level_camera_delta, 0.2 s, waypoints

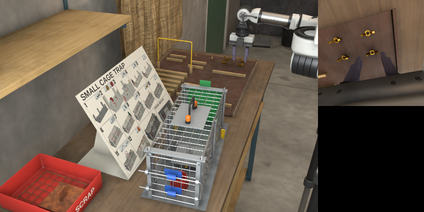R 387 679 1596, 0 100 0, 92 0 -40, 46. Base. Camera 732, -1 51 86, 100 2 0

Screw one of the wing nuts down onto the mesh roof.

R501501500500500500500 B500499500
